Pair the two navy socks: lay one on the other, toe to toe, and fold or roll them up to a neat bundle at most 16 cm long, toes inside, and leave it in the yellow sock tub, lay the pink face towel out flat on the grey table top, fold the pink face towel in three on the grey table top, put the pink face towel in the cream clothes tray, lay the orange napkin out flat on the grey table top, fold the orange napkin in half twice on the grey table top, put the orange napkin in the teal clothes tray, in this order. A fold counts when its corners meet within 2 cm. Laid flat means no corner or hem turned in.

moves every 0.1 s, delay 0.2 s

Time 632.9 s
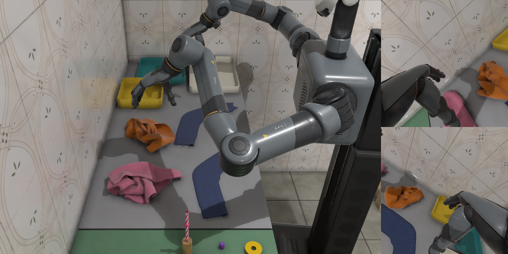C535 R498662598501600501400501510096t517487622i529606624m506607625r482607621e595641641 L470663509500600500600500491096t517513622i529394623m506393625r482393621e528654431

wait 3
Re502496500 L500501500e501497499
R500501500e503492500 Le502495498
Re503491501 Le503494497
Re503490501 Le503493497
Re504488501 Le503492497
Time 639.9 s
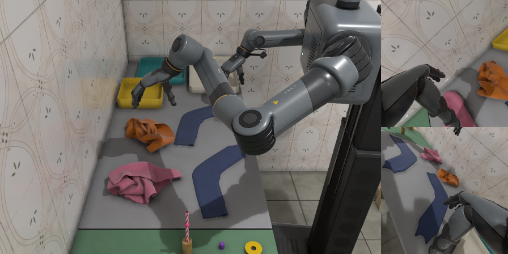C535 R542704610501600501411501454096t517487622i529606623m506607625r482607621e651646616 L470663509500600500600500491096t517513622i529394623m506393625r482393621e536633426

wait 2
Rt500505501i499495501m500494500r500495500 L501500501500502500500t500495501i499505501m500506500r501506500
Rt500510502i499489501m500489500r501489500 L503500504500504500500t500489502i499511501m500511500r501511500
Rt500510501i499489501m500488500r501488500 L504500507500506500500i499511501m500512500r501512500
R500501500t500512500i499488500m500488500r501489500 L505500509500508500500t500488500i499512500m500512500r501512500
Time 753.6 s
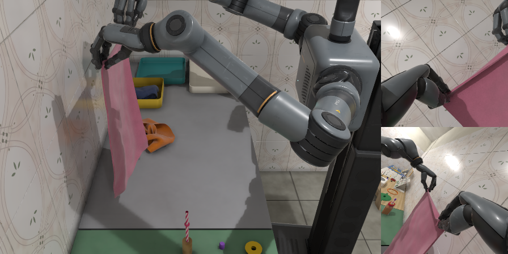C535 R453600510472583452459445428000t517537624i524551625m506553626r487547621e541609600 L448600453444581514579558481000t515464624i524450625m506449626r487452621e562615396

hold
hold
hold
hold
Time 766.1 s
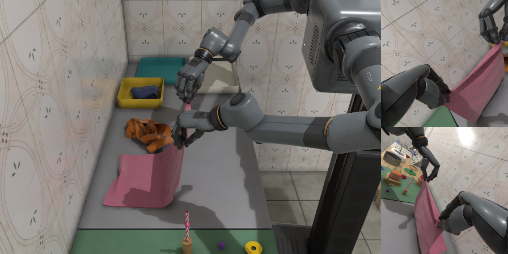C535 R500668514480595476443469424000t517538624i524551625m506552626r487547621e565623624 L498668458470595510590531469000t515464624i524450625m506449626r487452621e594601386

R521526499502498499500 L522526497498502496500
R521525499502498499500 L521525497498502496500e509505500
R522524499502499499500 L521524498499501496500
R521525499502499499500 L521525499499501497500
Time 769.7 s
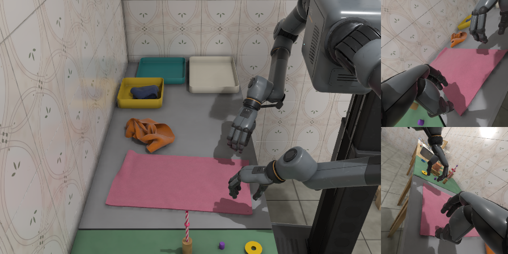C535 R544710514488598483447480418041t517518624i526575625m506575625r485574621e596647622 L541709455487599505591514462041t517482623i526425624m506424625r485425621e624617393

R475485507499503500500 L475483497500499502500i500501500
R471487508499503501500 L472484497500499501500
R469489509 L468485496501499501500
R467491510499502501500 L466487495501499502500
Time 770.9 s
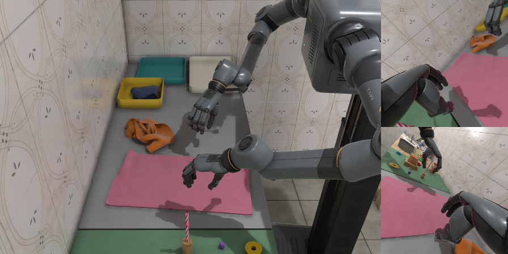C535 R511699524485597482441476423040t517519623i526575624m506575625r485576621e578635625 L507695450481598508592520466040t517482623i526425624m506425625r485425621e600614387

hold
L499500500
Re500501501 Le497497499
Re499502502 Le496497498
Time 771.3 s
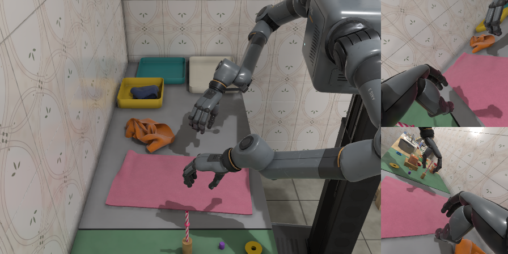C535 R511699523485597482441476423040t517519623i526575624m506575625r485576621e578636625 L508695450481598508592521466040t517482623i526425624m506425625r485425621e600614388

Re499503503 Le498499498
R500499500e498504504 Le498499498
Re498505504 Le498499498
Re498505504 L500499500e498499498
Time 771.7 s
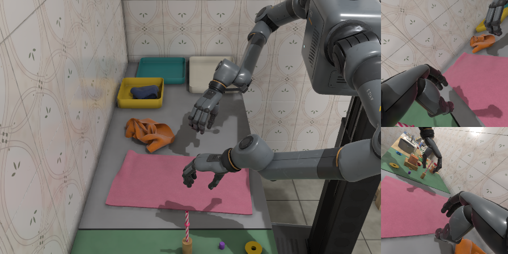C535 R511699523485597482441476423040t517519623i526575624m506575625r485576621e578637626 L508695450481598507592521466040t517482623i526425624m506425625r485425621e599613387

Re497506505 Le498498498
R500499500e497507505 Le497498499
Re497507505 Le497497499
Re496506505 Le497496500
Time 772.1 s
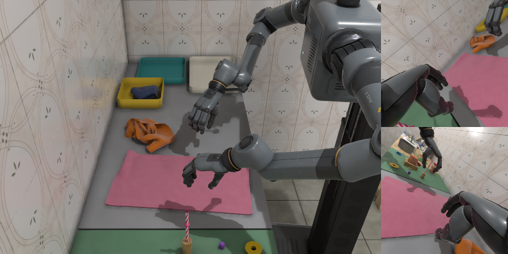C535 R511699523485597482441476423040t517519623i526575624m506575625r485576621e577640628 L508695450481598507592521466040t517482623i526425624m506425625r485425621e599612386

Re496507505 Le498497501
Re497507505 Le499498501
Re497507504 Le501499502
Re497506504 Le503503502
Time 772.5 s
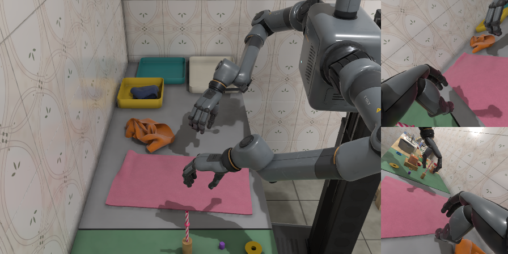C535 R511699523484597482441476423040t517519623i526575624m506575625r485576621e575643629 L508695450481598508592521466040t517482623i526425624m506425625r485425621e598611386

Re497506504 Le505506502
Re497506504 Le507509501
Re498506503 Le509511502
Re498506503 L500500500e508512501
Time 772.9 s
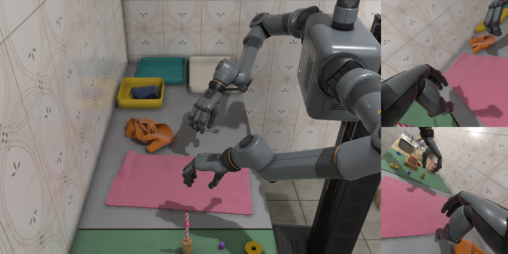C535 R511699523484597482441476423040t517519623i526575624m506575625r485576621e574646631 L508695450481598508592521466040t517482623i526425624m506425625r485425621e600613387

Re498505503 Le507511501
R500500500e499504502 Le506510501
Re499503502 Le505509500
R500501500e499502501 Le504508500
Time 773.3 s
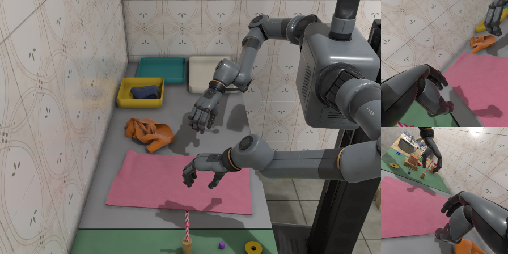C535 R511699523484597482441476423040t517519623i526575624m506575625r485576621e573648632 L508695450481598508592521466040t517482623i526425624m506425625r485425621e604618387

Re500502501 L500501500e503507500
hold
hold
hold
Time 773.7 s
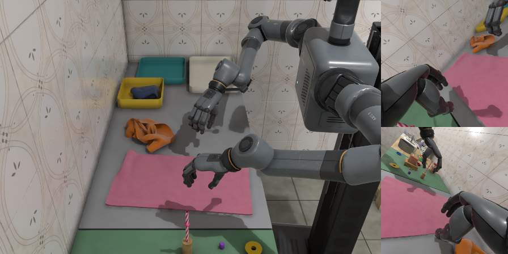C535 R511699523485597482441476423040t517519623i526575624m506575625r485576621e573649632 L508695450481598508592521466040t517482623i526425624m506425625r485425621e605621387

R497501500 L497502501
R492502501 L494504502500501500500e491503500
R486502501499500500500 L490507503500503500500
R482503501 L486508505500503500500e480502501
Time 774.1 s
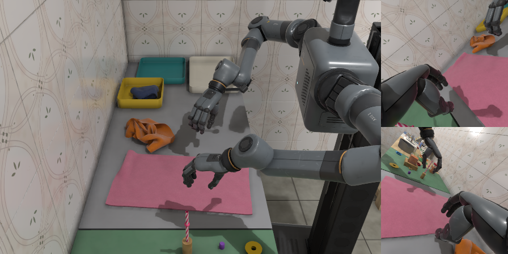C535 R510699523484597482441476423040t517519623i526575624m506575625r485576621e572649632 L507696450481598507592521466040t517482623i526425624m506425625r485425621e603621387

R478504501 L483509507500504500500
R476505501500499501500 L481509507500504500500e469492504
R480503501 L485508505500503500500
R487503501 L489505503500502500500
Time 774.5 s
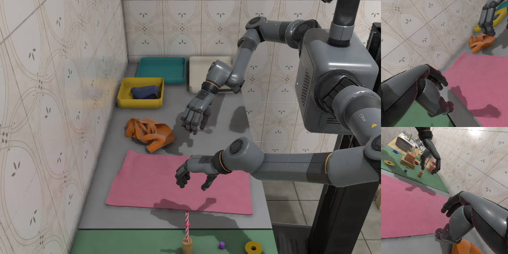C535 R502701524485597481441476423040t517519623i526575624m506575625r485576621e568649629 L501699453481598508590520461040t517482623i526425624m506425625r485425621e592619388

R491502501 L492503501500502500500
R491502501 L492502501
R491502500 L492504502500501500500
R485503500 L487505505500503501500
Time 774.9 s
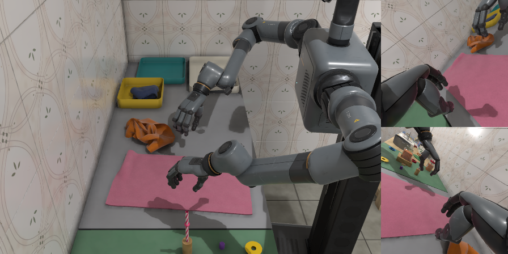C535 R496702524484597481442475422040t517519623i526575624m506575625r485576621e565648628 L495702454482598509588520458040t517482623i526425624m506425625r485425621e587620388

R479505500499500500500 L482505506500504501500
R475506501 L478505506500503500500
R474505501 L476504505500502500500
R474505501500499500500e484491489 L476501505
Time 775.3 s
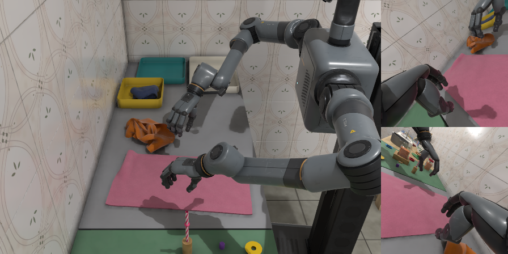C535 R487704524484597480442475423040t517519623i526575624m506575625r485576621e561648625 L488704456482598510586521454040t517482623i526425624m506425625r485425621e583629388

R475505500 L476499505500499500500
R475505500 L476499504500497500500
R475506500 L476501504500496500500
R474506500 L476501504500496501500
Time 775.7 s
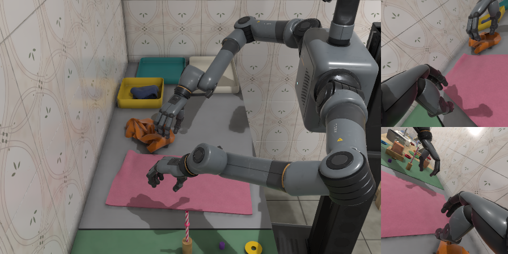C535 R478706524485597480443475422040t517519623i526575624m506575625r485576621e554645619 L479704458482598510587520454040t517482623i526425624m506425625r485425621e575637390

R473506501 L476501504500497501500
R474506501 L475500503500497500500
R475508501500499500500 L475500503500496500500
R475508500e485496480 L475500504500496501500
